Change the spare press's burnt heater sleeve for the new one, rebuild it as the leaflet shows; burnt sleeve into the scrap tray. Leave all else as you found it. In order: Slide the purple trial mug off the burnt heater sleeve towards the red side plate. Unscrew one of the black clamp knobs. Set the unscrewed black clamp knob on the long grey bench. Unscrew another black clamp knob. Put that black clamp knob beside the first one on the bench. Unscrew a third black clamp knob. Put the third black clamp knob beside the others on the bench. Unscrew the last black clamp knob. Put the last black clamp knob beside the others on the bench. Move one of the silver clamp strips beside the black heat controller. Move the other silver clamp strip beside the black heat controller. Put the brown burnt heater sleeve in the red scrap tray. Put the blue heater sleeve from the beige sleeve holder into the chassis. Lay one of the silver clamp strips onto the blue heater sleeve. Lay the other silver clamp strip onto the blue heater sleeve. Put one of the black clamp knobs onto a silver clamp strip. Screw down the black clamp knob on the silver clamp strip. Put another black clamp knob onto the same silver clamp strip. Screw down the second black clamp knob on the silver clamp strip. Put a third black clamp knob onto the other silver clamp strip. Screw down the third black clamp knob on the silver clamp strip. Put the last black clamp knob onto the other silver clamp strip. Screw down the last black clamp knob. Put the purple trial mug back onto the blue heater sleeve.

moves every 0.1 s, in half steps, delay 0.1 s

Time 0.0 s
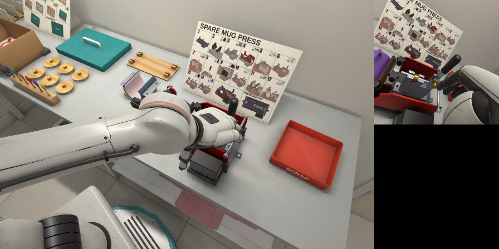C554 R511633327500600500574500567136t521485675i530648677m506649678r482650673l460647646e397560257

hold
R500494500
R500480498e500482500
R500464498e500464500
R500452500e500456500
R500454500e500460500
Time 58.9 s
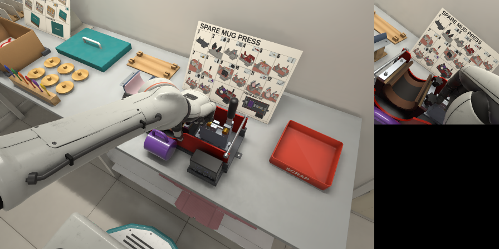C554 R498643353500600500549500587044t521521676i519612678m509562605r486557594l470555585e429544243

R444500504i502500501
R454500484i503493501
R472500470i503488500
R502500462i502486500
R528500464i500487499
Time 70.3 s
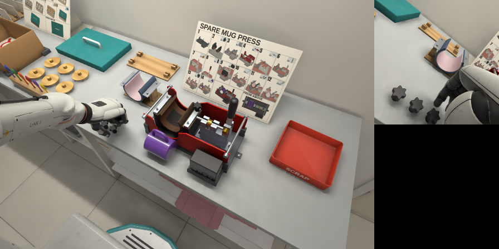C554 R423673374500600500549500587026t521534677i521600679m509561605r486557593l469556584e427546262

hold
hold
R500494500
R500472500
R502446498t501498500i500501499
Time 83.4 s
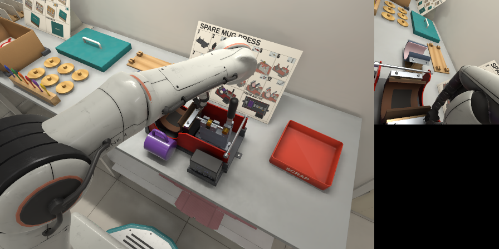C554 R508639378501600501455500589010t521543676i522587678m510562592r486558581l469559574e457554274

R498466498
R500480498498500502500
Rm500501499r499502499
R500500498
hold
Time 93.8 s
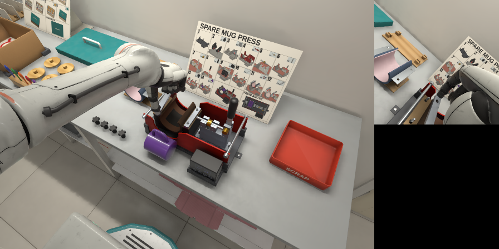C554 R479639378501600501531499595064t521510677i521625678m509564589r486560579l469560572e434545255

R522498454500464502500
R524498452500462502500
R526498448498460502500
R526498442498456502500
R528496440500454502500
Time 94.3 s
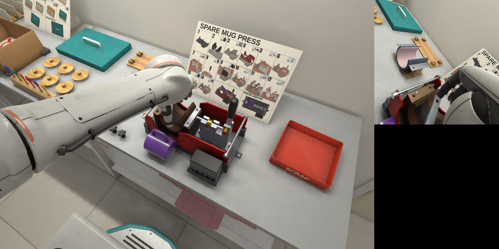C554 R485639366501600501495499600064t521510677i521625678m509564589r486560579l469560572e434544251

R530496438500452502500
R530498440498452502500
R530500438496452502500
R532502438496452502500
R538504440496454502500
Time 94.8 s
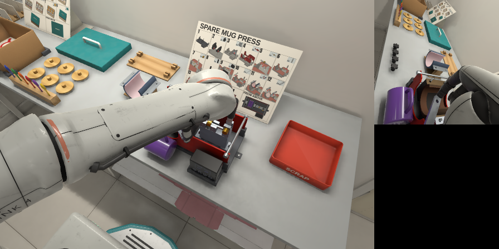C554 R493638349501600503451498587064t521510677i521625678m509564589r486560579l469560572e439545253

R550508444494454502500
R562514448494454500500
R574522452494456500500
R584530454494456502500
R568546466494468502500
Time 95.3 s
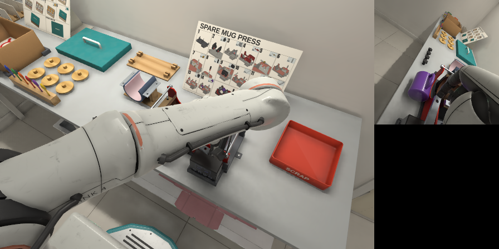C554 R509642335501600503419499559064t521510677i521625678m509564589r486560579l469560572e454549261

R536560482496484500500
R510554492
R500534496t500519499i502481500r499501500
R498514498t500508500i501492500r500501500
Rt500499500i499500500r500499500
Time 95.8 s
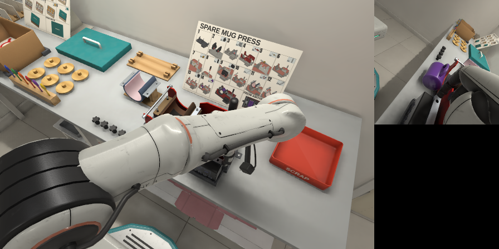C554 R516654332500600501413499549064t521509676i522625678m509564589r486560579l469560572e465555267

R498500498i499501500r500499500
Rt500498500i499502500
Rt500498500i500502500
Rt500497500i500504500
Rt501493500i501506500m500498507r500499506l501498505
Rt501495500i501504500m500499508r500499505l500498504
Rm500501510r500498510l501497508
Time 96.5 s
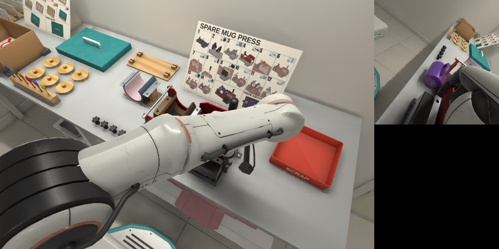C554 R516654332500600501413500550072t521504676i521631678m509563590r486559581l469559573e465554267

Rt500499500m500500509l500499503
Rm500499508r500499506l502497505
Rr500500503l501498504
Rm500500503r500500503l501499505
Rl500500502
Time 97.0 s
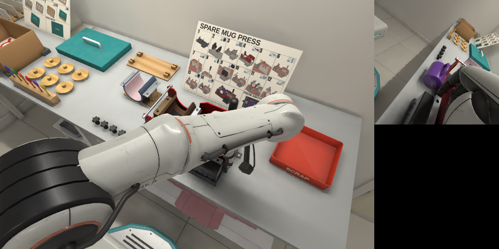C554 R516654332500600501413500550076t521500676i522632678m509562604r486557591l470555581e465554267

Rl500501502
hold
hold
R496498498
hold
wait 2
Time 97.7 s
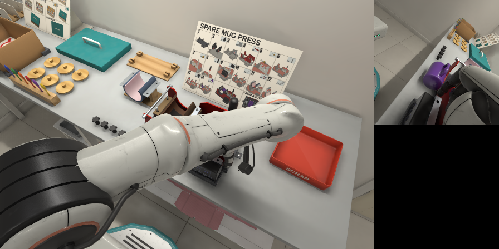C554 R516654332500600501413500550076t521500676i522632678m509562605r486557593l470555585e465554267

R498472500
R494446502500502500500
R468434512500514500500
R440440526500528502500
R430454534498538500500
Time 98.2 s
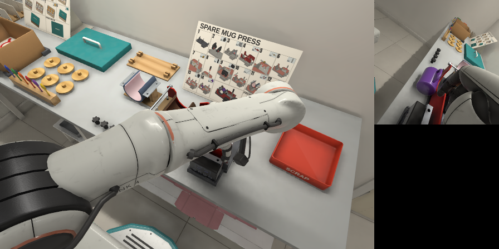C554 R511643334500600501417500556076t521500676i522632678m509562605r486557593l470555585e461552265

R436472538500544500500t500503500i500497500
R454486540502548500500t500506501i500494501m500500499l500500499
R474494538502548500500t500503500i500498500m499500500l501500500
R486498538504548500500
R496500538504548500500
